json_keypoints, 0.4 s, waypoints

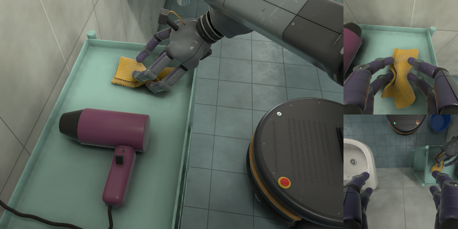R 680 -90 1123, 0 0 -100, 0 100 0, 151, tips 22 -87 176, 22 87 176, -22 87 176, -22 -87 176. L 675 203 839, 72 4 -69, 6 -100 0, 32, tips 22 25 176, 22 -25 176, -22 -27 176, -22 27 176. Camera 538 698 1356, 9 -58 -81, -99 -15 -1
{"right": {"points": [680.0, -90.2, 1243.0, 680.0, -175.8, 1122.9, 679.9, -4.5, 1123.0], "thumb": [22.1, -87.4, 176.0], "index": [22.1, 87.2, 176.1], "middle": [-22.1, 87.2, 176.1], "ring": [-22.1, -87.2, 176.1]}, "left": {"points": [588.7, 198.2, 921.5, 676.7, 177.1, 838.6, 673.8, 228.5, 838.4], "thumb": [22.1, 25.3, 175.6], "index": [22.1, -25.4, 175.7], "middle": [-22.1, -26.6, 175.6], "ring": [-22.1, 26.8, 175.7]}}

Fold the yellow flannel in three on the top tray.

{"left": {"points": [593.9, 202.4, 934.9, 677.1, 174.4, 846.7, 673.4, 239.7, 846.8], "thumb": [22.1, 31.5, 175.7], "index": [22.1, -32.9, 175.7], "middle": [-22.1, -31.4, 175.6], "ring": [-22.1, 31.5, 175.6]}}
